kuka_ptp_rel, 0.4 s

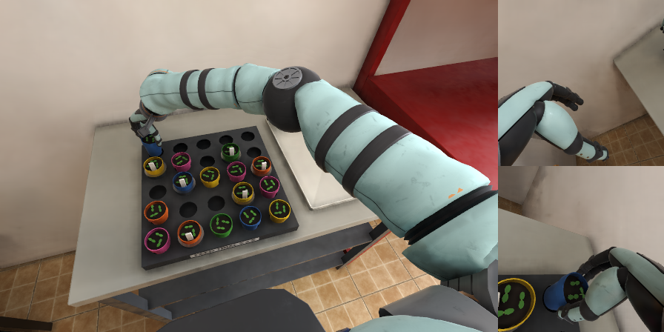R joints 94 12 -97 45 111 -40 21, 617 89 89, 0 0 -100, 73 68 0, 43, tips 13 7 105, 18 63 105, 4 63 105. L joints 40 94 -19 128 101 -97 94, 428 350 263, 0 0 -100, -97 -26 0, 68, tips 13 1 105, 18 -80 106, 3 -80 106. Torso joints 292. Base. Head -18 48. Camera 108 -22 554, 58 -21 -79, -31 -95 3

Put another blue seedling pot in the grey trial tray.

R: PTP_REL {A1 -2.30, A2 -2.79, A3 -1.14, A4 -4.58, A5 1.73, A6 1.85, A7 -3.87}
R: GRIP(26.4)
R: SET_thumb({thumb_x -0.3, thumb_y 1.1, thumb_z -0.2})
R: SET_index({index_x 0.6, index_y 0.8, index_z 0.9})
R: SET_middle({middle_x -0.4, middle_y -0.7, middle_z -1.1})
L: PTP_REL {A1 -0.02, A2 -0.33, A3 -0.22, A4 -0.12, A5 -0.29, A6 -0.06, A7 -0.01}
L: GRIP(68.9)
SET_torso({t1 1.2})
